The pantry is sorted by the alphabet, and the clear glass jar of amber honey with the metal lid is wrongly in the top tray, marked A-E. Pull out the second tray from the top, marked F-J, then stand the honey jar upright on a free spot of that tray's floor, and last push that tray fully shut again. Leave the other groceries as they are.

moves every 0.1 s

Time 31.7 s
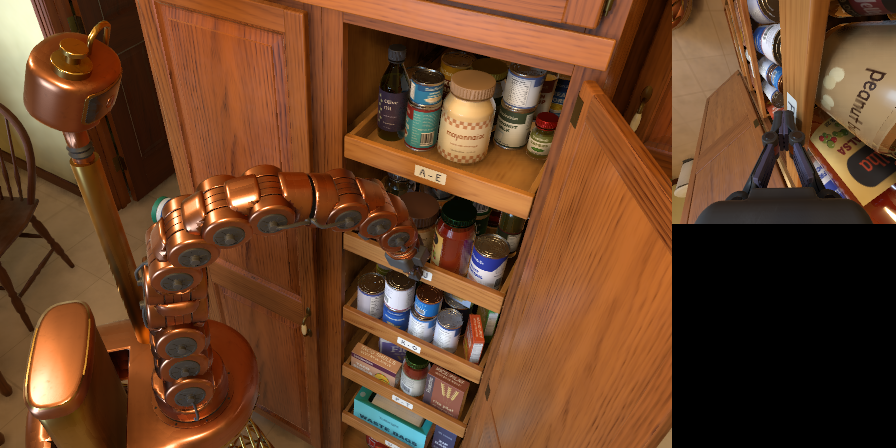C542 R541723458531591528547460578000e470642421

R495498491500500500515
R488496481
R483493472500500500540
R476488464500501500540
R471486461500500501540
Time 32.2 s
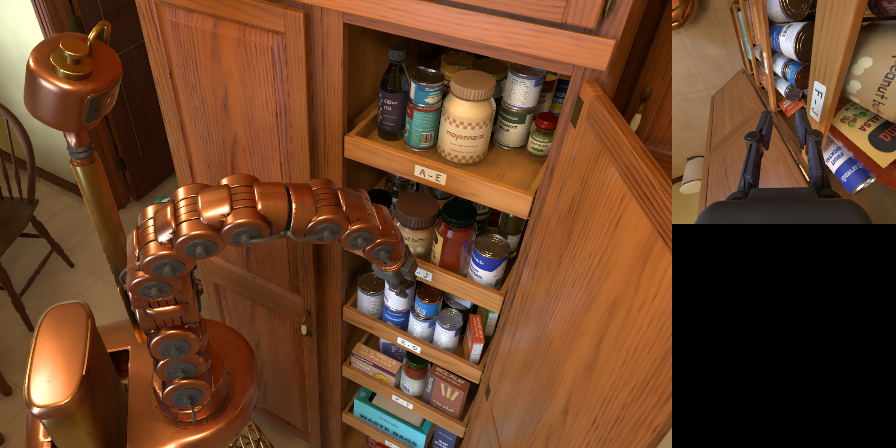C542 R533719445533590528547459578035e462640412

R472486465500500501540
R477486470500500501540
R485490479499500501540
R491494487499500501539
R495497494
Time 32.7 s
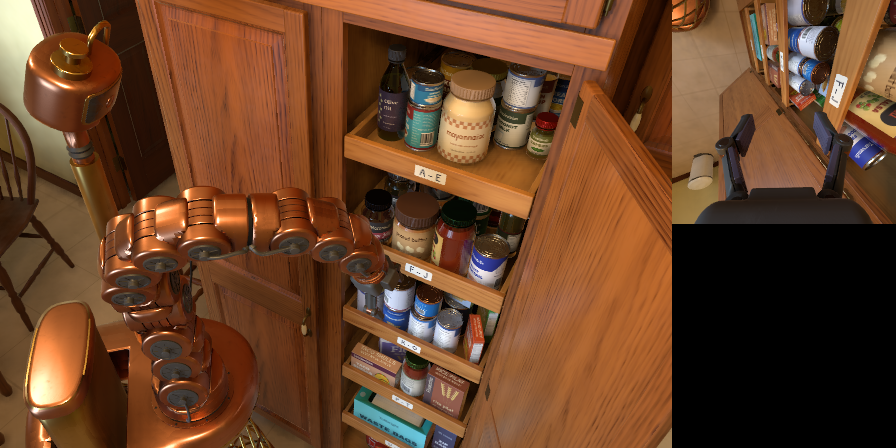C542 R524714434532590528547459578079e449638401

hold
hold
hold
hold
hold
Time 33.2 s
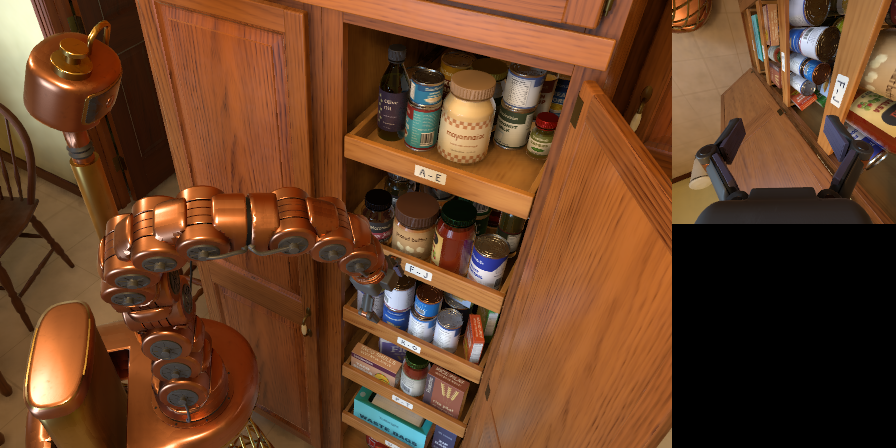C542 R523714434532591528548460578096e449637401

hold
hold
hold
hold
hold
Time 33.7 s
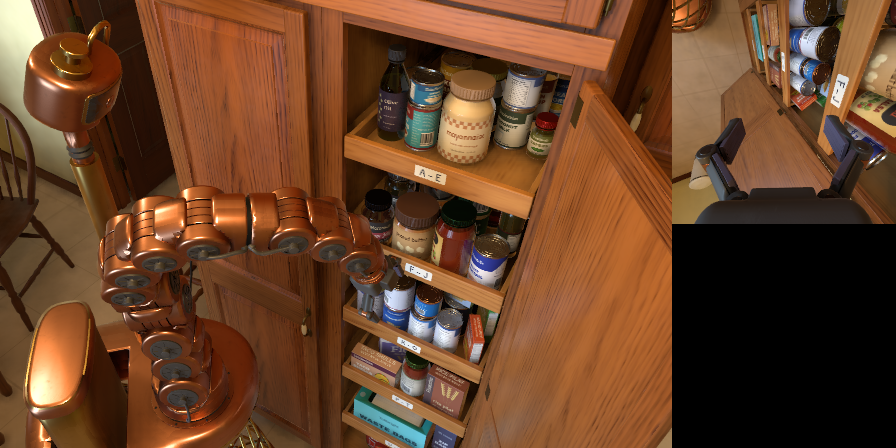C542 R523714434532591528548460578096e449637401

done
